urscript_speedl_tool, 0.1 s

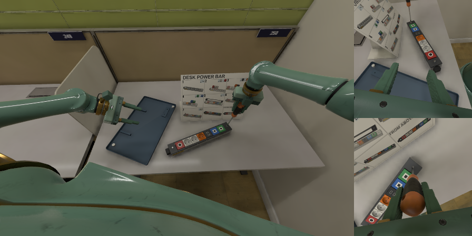R 310 465 386, 0 100 1, 96 0 -29, 33. L -179 427 318, 81 57 12, -7 30 -95, 55. Base. Head 16 54. Camera 1426, 0 81 58, 100 0 0

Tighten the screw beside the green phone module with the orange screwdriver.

speedl(in_tool([0.006, 0.005, -0.006, -0.02, 0.00, -2.12]), a=5) # right
rq_move(202) # right
speedl(in_tool([0.000, 0.000, 0.000, 0.00, 0.00, 0.00]), a=5) # left
rq_move(128) # left
set_base([0.000, 0.000, 0.00])
set_head([0.00, 0.00])
